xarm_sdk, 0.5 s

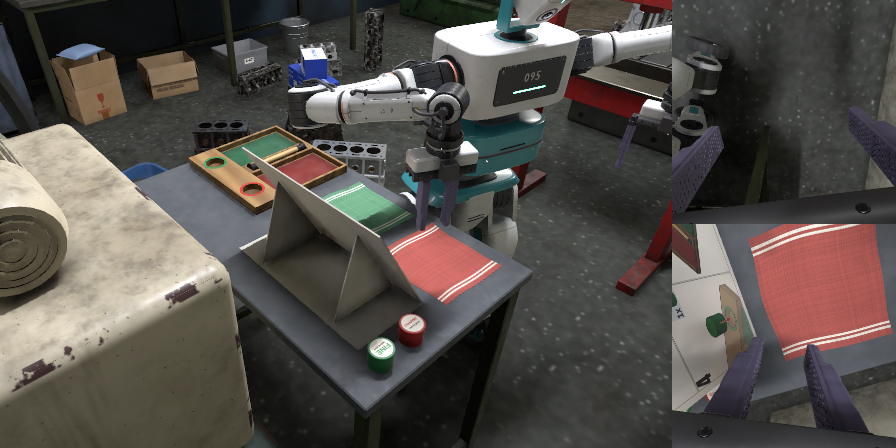R 332 -379 173, 0 0 -100, 17 99 0, 42. L 362 241 147, 0 0 -100, 89 45 0, 128. Base. Camera 1025 -936 816, -72 35 -60, 43 90 0
right.set_servo_cartesian([331.6, -378.9, 173.2, 179.8, 0.0, 170.3])
right.set_gripper_position(282)
left.set_servo_cartesian([361.7, 241.4, 147.4, 179.9, 0.1, 116.8])
left.set_gripper_position(850)
base.move(0.0, 0.0, 0.0)

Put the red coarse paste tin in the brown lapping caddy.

right.set_servo_cartesian([331.9, -377.6, 173.3, 179.8, 0.0, 170.3])
left.set_servo_cartesian([361.7, 242.2, 147.7, 179.9, 0.1, 116.8])
base.move(0.9, 0.0, -4.0)
